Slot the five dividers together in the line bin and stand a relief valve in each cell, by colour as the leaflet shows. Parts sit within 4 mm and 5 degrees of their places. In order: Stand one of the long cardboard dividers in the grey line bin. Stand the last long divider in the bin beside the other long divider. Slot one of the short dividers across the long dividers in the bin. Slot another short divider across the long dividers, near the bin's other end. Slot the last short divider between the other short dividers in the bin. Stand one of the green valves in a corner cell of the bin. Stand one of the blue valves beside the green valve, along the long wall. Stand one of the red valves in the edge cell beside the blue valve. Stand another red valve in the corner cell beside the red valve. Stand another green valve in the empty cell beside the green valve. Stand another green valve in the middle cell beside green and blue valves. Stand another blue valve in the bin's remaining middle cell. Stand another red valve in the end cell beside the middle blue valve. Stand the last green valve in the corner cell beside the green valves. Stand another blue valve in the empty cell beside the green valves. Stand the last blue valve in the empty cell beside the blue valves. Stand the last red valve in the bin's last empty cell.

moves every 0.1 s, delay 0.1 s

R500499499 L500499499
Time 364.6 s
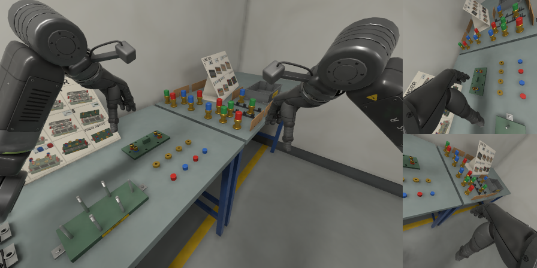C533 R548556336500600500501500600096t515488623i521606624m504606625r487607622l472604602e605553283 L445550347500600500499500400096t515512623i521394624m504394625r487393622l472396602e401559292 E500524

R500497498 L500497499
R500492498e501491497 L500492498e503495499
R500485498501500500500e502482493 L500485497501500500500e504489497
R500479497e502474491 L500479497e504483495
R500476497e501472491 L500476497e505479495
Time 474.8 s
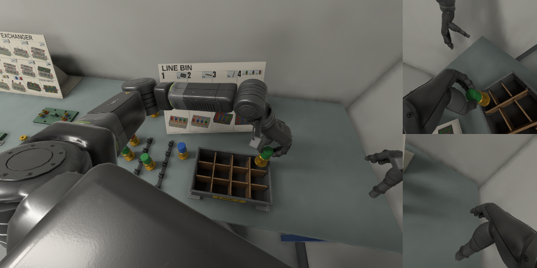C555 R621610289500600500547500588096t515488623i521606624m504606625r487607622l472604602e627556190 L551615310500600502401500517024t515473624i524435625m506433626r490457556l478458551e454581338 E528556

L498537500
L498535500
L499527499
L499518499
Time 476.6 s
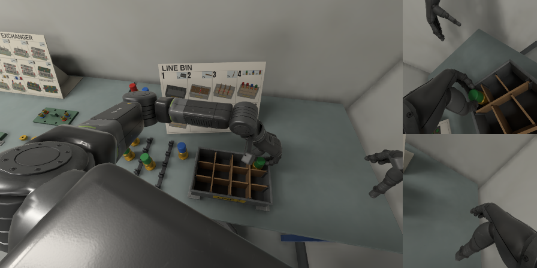C555 R621610289500600500547500588096t515488623i521606624m504606625r487607622l472604602e627556190 L551626311501600502401500516034t515478625i524429626m506428626r490457557l478459552e452587335 E528556

L480457520498498499500i499496500m500497499r500502506l501502506
L471461531497498499500r500501504l500501503e468474510
L463468540496499499500l500500503
L460474544495499500500r500500502l500500502
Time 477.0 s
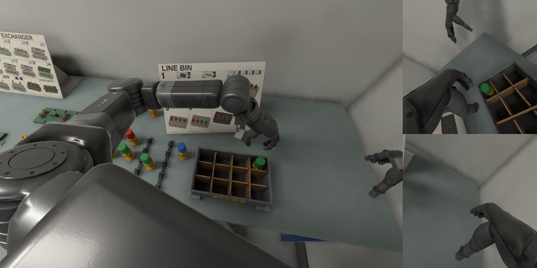C555 R621610289500600500547500588096t515488623i521606624m504606625r487607622l472604602e627556191 L541611322502600499401502514041t515481625i524425626m506425625r490459562l478460557e440577339 E528556

L459480545495499500500r500500502
L459481545496499500500r500500502
L460482545497499499500r500500502l501500501
L459481546497499499500
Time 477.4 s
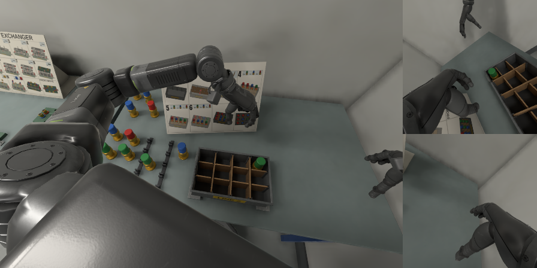C555 R621610289500600500547500588096t515488623i521606624m504606625r487607622l472604602e628556190 L526604339503600494401504512041t515481625i523425626m506425625r490459565l478460558e426572337 E528556

L460479545498498499500
L460477545499497498500r500501501
L462475545500497498500
L463474545500496498500e485484497
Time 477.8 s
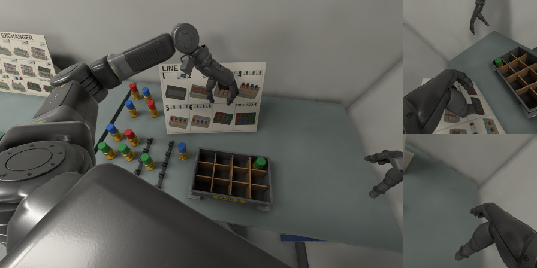C555 R621610289500600500547500588096t515488623i521606624m504606625r487607622l472604602e628556190 L511595357506599492401506509041t515481625i523425626m506425625r490460566l479460559e416567335 E528556

L464472544501495498500
L464472543502494498500
L465471542503494497500
L465471542504493497500
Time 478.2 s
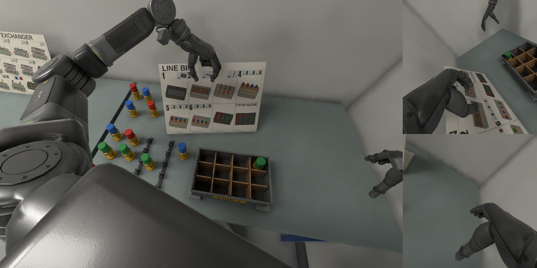C555 R621610289500600500547500588096t515488623i521606624m504606625r487607622l472604602e628556190 L497585375510599494401510502041t515481625i523425626m506425625r490460566l479460559e412562334 E528556

L462475541504492498500
L458480540504492499500
L453489538503492500500
L450498534503492501500
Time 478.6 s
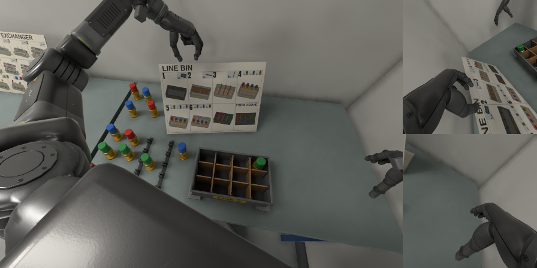C555 R621610289500600500547500588096t515488623i521606624m504606625r487607622l472604602e628556190 L481577391513599500401512492041t515481625i523425626m506425625r490460566l479460559e410558333 E528556

L447510528502492502500e486495492
L446519523501492503500
L447527517500492503500
L451533512500493503500
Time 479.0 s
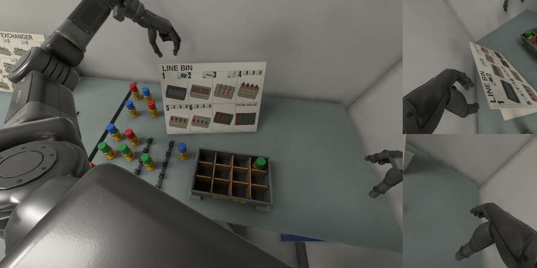C555 R621610289500600500547500588096t515488623i521606624m504606625r487607622l472604602e628556190 L461583401510600502402510481041t515481625i523425626m506425625r490460566l479460559e405557330 E528556

L453538510500494504500
L456540508499494504500
L457543508499494504500
L460544507499494504500
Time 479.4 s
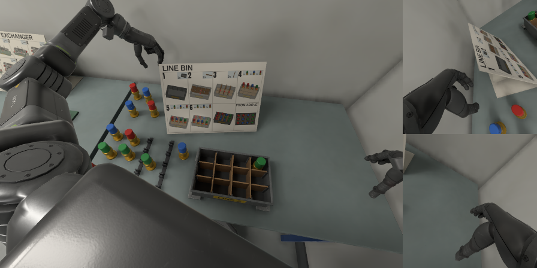C555 R621610289500600500547500588096t515488623i521606624m504606625r487607622l472604602e628556190 L443600405505600502404505473041t515481625i523425626m506425625r490460566l479460559e401561327 E528556

L463547506499494503500
L468549505499495503500
L478544503499496502500
L487537502500497502500
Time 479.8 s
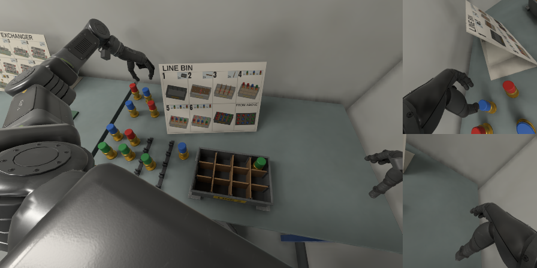C555 R621610289500600500547500588096t515488623i521606624m504606625r487607622l472604602e628556190 L430618407501600500406501466041t515481625i523425626m506425625r490460566l479460559e403566326 E528556

L495525501500498501500e505507501
L499515500e503502500
L500506500
hold
